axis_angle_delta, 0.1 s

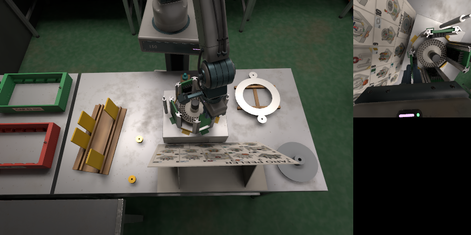R 500 177 209, 0 0 -100, -87 -49 0, 5. Base. Camera 826 125 848, -42 -7 -90, -11 99 -3

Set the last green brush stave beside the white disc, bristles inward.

position: -0.1 -0.1 -2.8; rotation: -0.35 0.91 0.20 0.2; gripper: 0.0
base: 0.0 0.0 0.0
